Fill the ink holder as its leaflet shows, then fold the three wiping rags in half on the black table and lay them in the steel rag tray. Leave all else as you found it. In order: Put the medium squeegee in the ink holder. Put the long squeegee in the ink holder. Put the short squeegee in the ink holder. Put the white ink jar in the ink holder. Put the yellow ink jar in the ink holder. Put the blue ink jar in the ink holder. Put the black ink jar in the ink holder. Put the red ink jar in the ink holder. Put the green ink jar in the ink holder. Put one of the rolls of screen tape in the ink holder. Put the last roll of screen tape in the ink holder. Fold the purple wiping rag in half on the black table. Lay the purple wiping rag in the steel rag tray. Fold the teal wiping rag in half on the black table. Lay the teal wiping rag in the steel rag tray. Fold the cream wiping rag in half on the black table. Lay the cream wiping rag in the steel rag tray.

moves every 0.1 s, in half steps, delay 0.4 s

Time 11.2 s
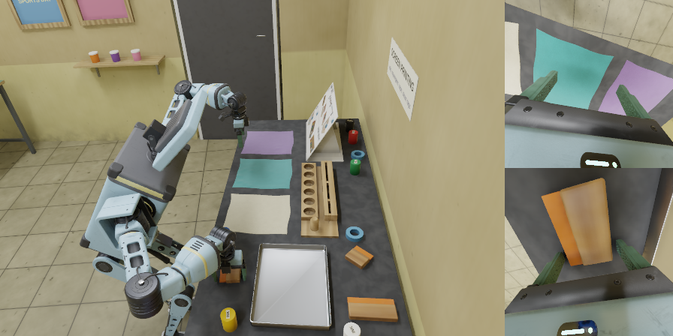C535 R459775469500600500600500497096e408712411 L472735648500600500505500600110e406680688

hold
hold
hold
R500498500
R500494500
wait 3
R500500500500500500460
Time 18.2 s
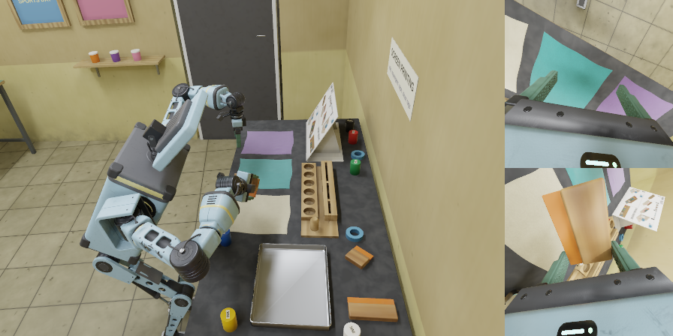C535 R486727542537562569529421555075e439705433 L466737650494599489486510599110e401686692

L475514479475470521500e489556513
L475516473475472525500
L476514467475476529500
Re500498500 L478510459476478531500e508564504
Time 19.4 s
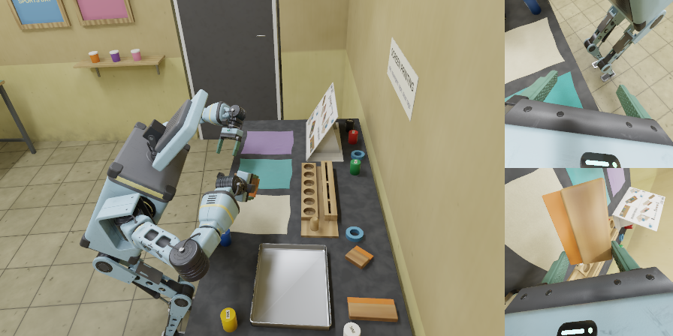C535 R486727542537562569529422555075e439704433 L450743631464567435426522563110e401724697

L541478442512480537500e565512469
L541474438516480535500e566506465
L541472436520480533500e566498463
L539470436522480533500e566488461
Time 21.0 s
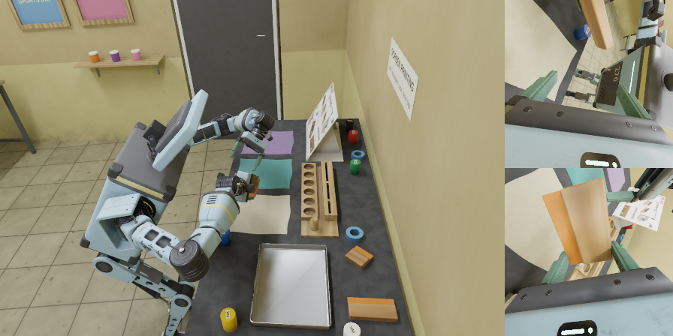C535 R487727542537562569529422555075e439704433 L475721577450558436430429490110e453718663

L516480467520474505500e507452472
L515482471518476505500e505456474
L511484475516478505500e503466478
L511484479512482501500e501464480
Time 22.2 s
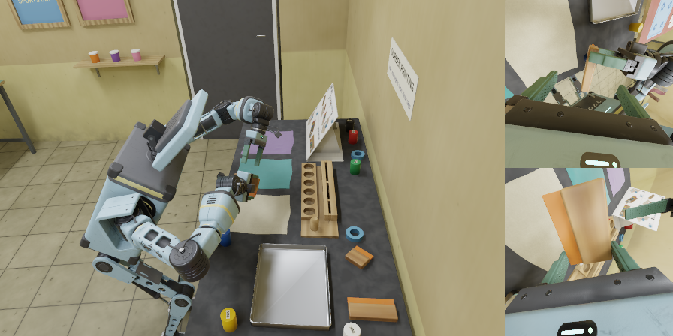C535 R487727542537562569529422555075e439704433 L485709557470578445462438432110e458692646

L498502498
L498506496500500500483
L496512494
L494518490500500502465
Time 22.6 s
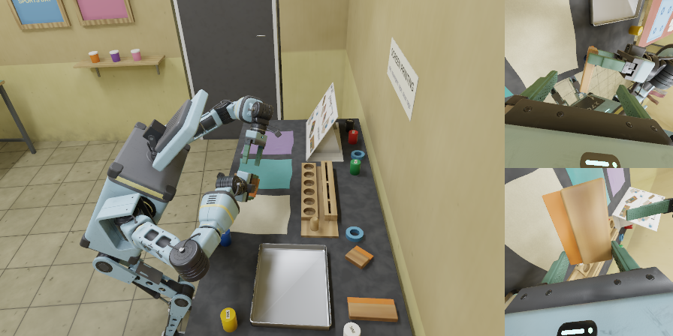C535 R487727542537562569529421555075e439704433 L485708556471579445463438431110e458691645

L493522486
L491526484498500500471
L489528485
L489528485500500500492
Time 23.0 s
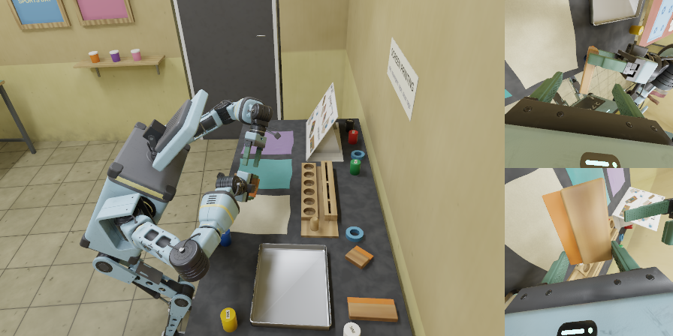C535 R487726542537562569529421555075e439704433 L484710555471579446463438431086e459692645

L489528485
L489526485
L491524484
L491522486500500500496
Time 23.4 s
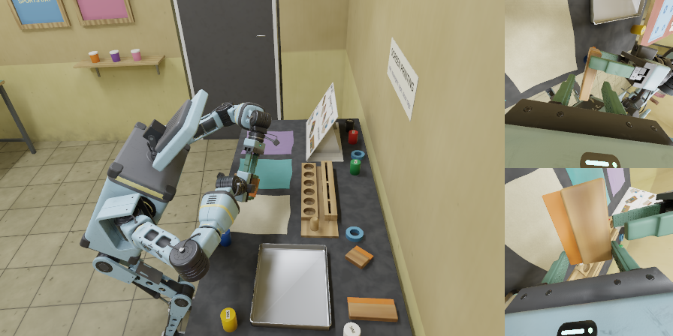C535 R486727542537562569529421555075e439704433 L482716552471578445463438431048e459694646

L493518488
L494514490
L496510492
L498506494
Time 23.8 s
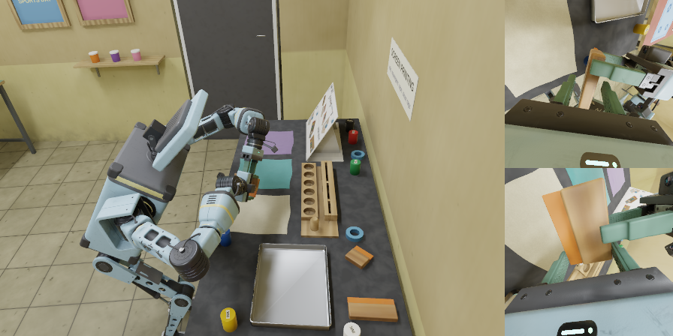C535 R487727542537562569529421555075e439704433 L480722548471578445463438431044e460697645

hold
hold
hold
L500500500500500500460
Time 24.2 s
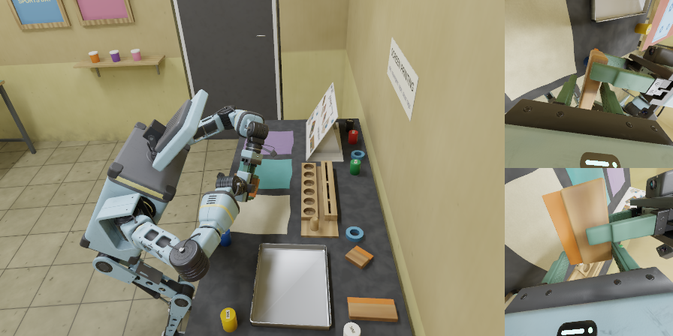C535 R487727542537562569529421555075e439704433 L479725546471578445463438431044e461698644

L500500500500500500460
L500500500500500500460
hold
hold
hold
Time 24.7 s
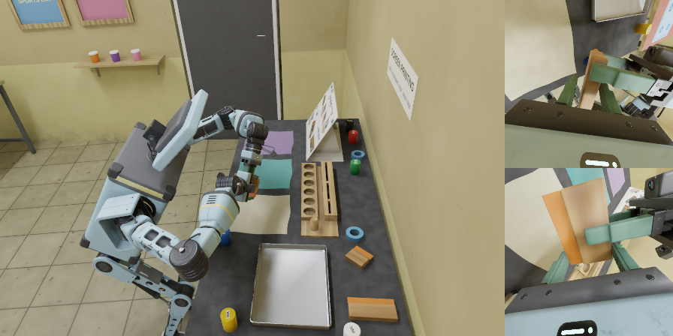C535 R487727542537562569529421555075e439704433 L478725546471578445463438431040e461698644

hold
hold
R500498498502500500521
hold
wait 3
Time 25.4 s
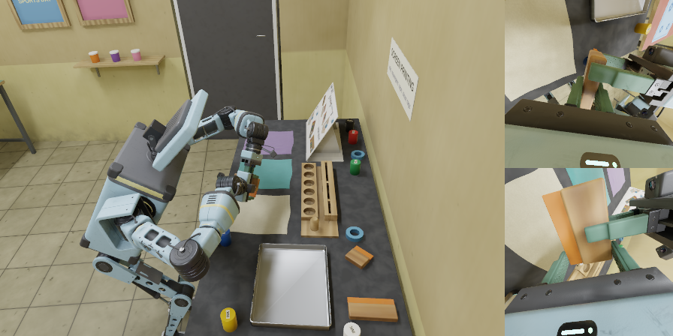C535 R487727542537562569529422555075e439704433 L478725546471578445463438431021e461698644

hold
hold
hold
R498498498
R498494494
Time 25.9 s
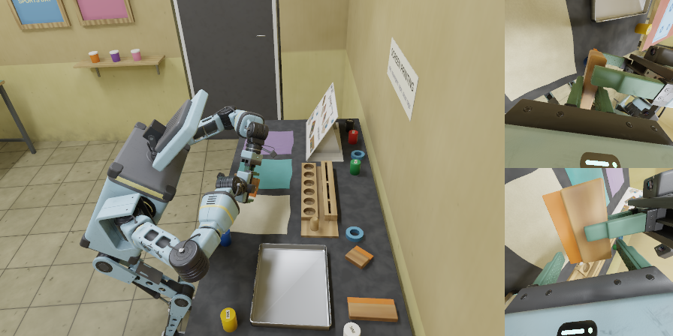C535 R487726542537561570529421554096e438704433 L478725546471578445463438431021e461698644

R493488486
R489482481
R487478475
R485474471
R487476471500502502500
R491478470500504502500
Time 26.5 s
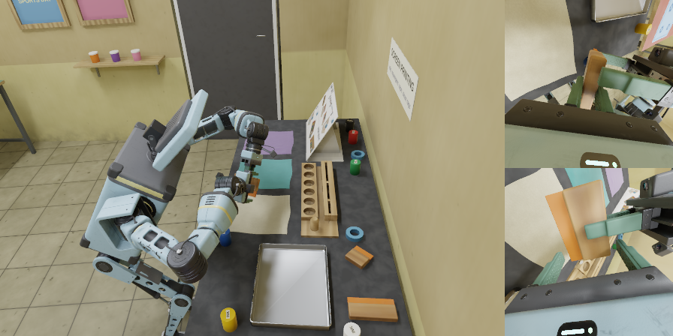C535 R485725540537561570529421554096e437704432 L478725546471578445463438431021e461698644

R497484470502510504500
R503492472504516508500
R511500473506520510500
R515506477508524510500 L502500504500502500500
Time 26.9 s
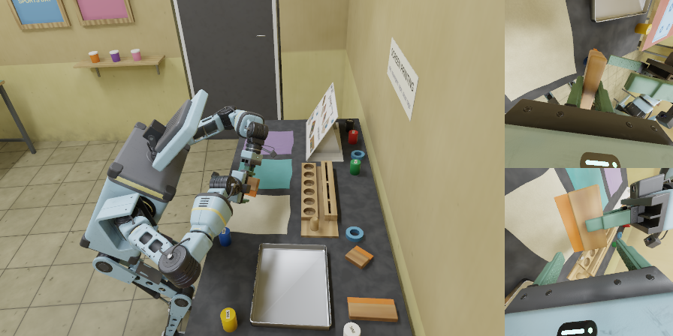C535 R483719534538562569530421554096e432703427 L478725546471578445463438431021e461698644

R517512477509526512500 L504502510500504498500e498494502
R519514477509526512500 L507506514502506496500
R521514477509528512500 L509508520502508496500
R521512479509528512500e494496496 L511510525504512494500
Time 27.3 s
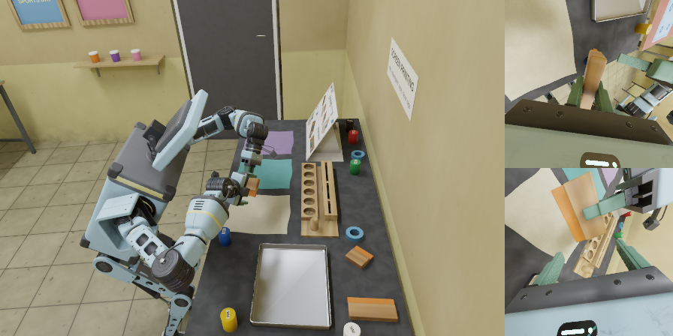C535 R484718528543561566541421546096e428703424 L478725546471578445463438431021e461698644

R521512479507528514500 L516510531504514492500
R521512477507528514500 L518510535504514492500
R521512475509526512500 L518510535506514492500
R519512475509526512500 L518510535506514492500
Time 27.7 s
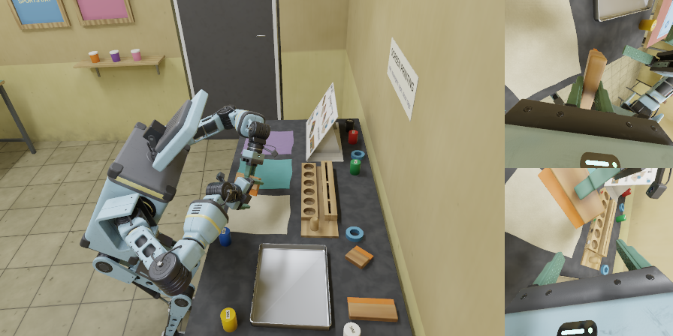C535 R488721523551561561556423530096e426704422 L480726550470580448458440432021e461698645

R517512475509528512500 L518510535506514492500
R517512477509528512500 L516510535506516492500
R517512477509528512500 L516510535506516492500
R517512477509528512500 L518510535504514492500
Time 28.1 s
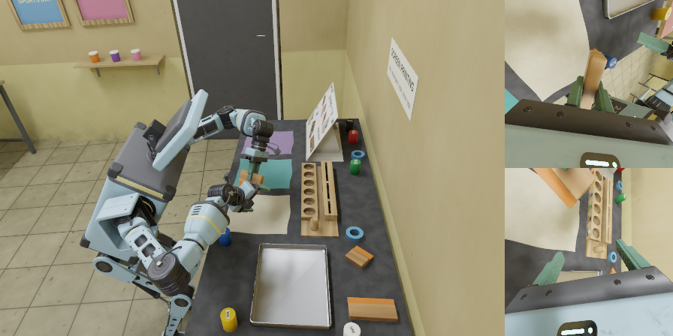C535 R493723517557563554568428512096e425704422 L484729557470584454446445436021e460699646

R517514477509528512500 L518510533504514492500
R519514477507528512500e504496504 L518510533506514492500
R519514477507526512500e504494504 L518512531506514492500
R519512477509526512500e504496504 L518510531506514492500
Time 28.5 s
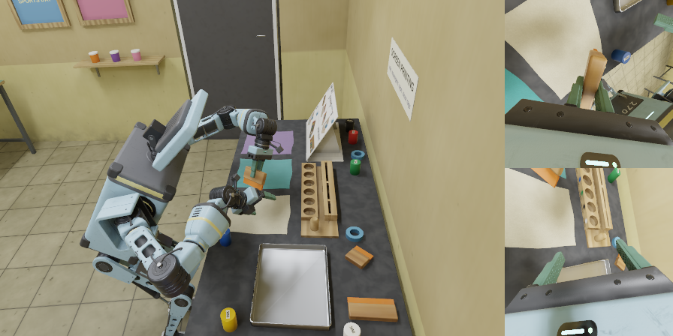C535 R496726513561564546574433495096e425705421 L487731564470587460437451440021e460699648

R517514477509528514500 L520510533506514492500
R517516475509528514500 L518510535504516492500
R517514477509528512500 L518510535504516492500
R517512477509528512500 L518510535506514492500
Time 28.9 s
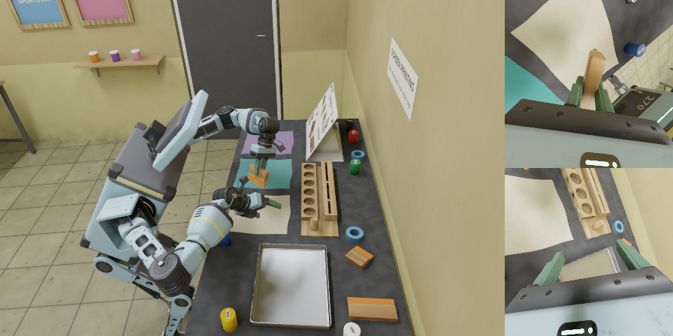C535 R501729507564568536577442472096e426705422 L492734572472590467427458447021e459700649

R517512475509528512500 L518510535506514492500
R515514477509526512500 L518508535506514492500
R515514477507526512500 L520508535506514492500
R515514477507528512500 L518510535504514492500
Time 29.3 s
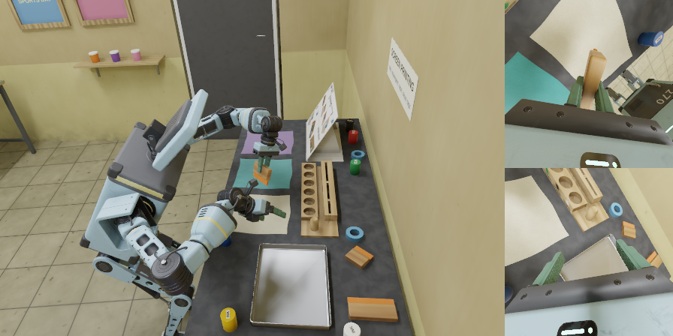C535 R504732502564572527574452452096e427705423 L496736580474593473418464454021e459701650

R515514477509528512500 L518510533504514492500
R515514477509528512500 L520510533506516492500
R517512477509528512500 L520508533506516492500
R517512479509528514500e511492511 L518508533506514492500e494496508
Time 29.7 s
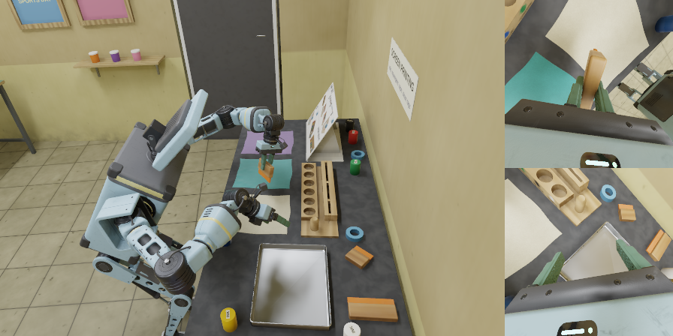C535 R508735496562576518566462435096e429705424 L500738588478595480412471462021e458701652

R515514479509526514500 L518510535503514490500e495492510
R515514475509526512500 L520510535503514490500e495496510
R513514477509528512500 L520510533506514492500e496506508
R515512477507528512500 L520510531506514492500e494502508
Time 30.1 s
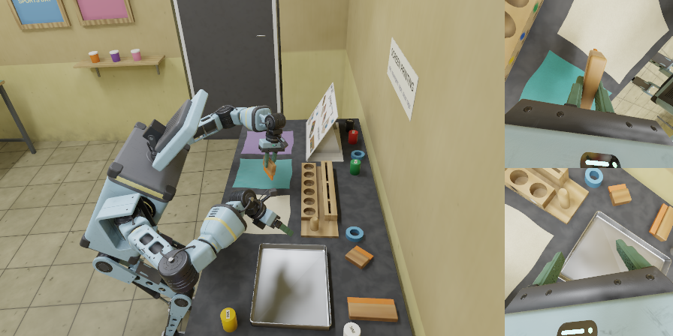C535 R511738491558581511553473419096e431706426 L504740595482597485406478472021e457702654

R515514477507528512500 L518510533504514492500e495500510
R513514477509528512500 L518508533504514492500
R515510479509526512500 L518506533506516492500
R515514479509526512500 L518510533506516492500
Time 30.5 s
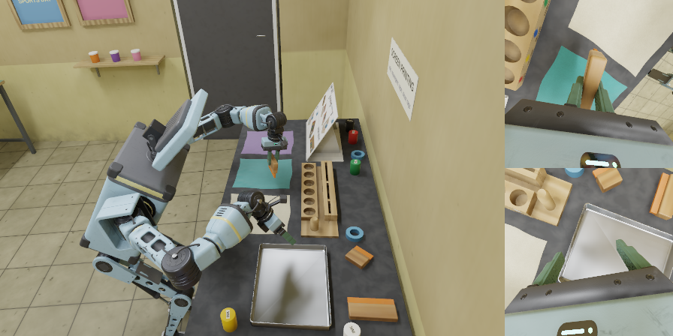C535 R515741486551586505537483408096e433705428 L508742603487599490403486482021e456701656

R513512479509526512500 L520510533504514492500
R513512481509526512500 L520508533504512492500
R511510483506522510500 L515506527504512492500
R507508486504518508500 L511506521504510494500
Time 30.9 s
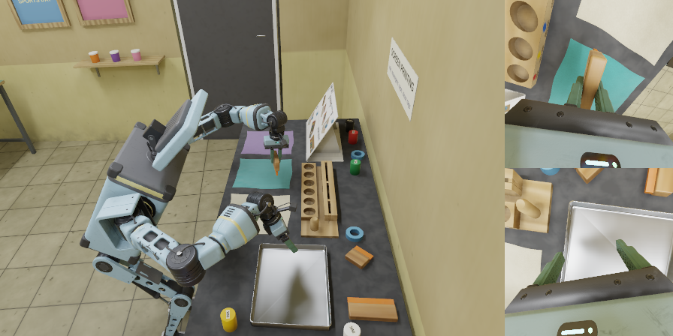C535 R517744482545589501520491403096e436706430 L512744609492600494401491492021e455702658

R505506490502512504500 L509504514504506496500
R504504494502506502500 L506500510
R502502496
hold
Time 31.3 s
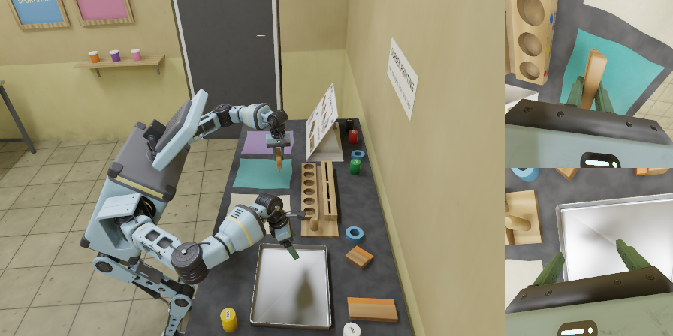C535 R521747477536593499500498400096e439707433 L516747617498600498400498503021e454703660

hold
L500500500500502500500
hold
B506496498
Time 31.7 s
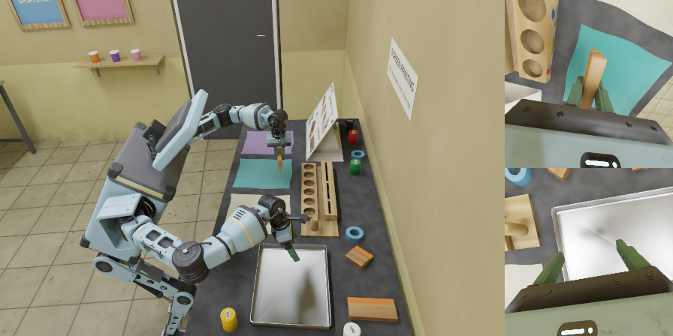C535 R521748476534594498496500400096e439707434 L517747618499600499400499505021e453703661

B517490496
B529483493
R508508496500502502500 B538477491
B545472489
B550469487
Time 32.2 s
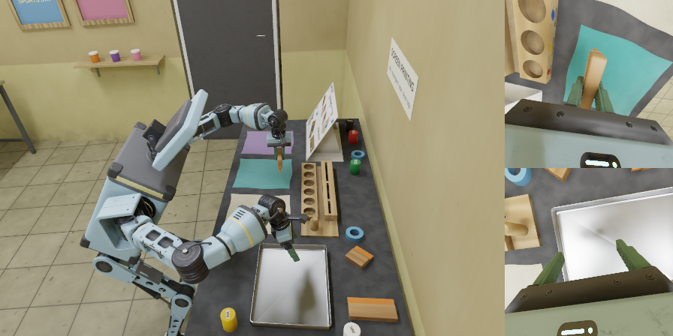C535 R521747476535594498496499400096e440707433 L518747618500600499400500506021e454703660

B552468487
B550469487
B546472488
B539476490
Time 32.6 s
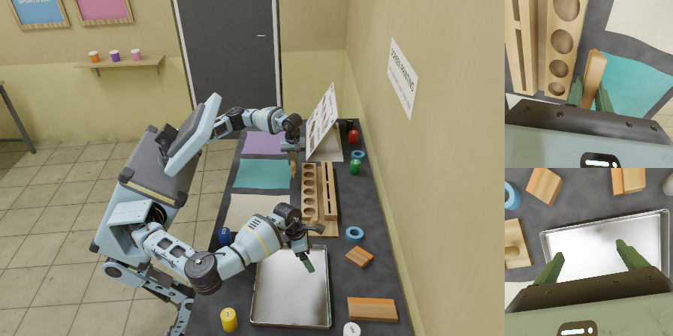C535 R535748461534594497492499400096e452707421 L535747603499600499400499508021e472703647

B530482493
B520488495
hold
hold
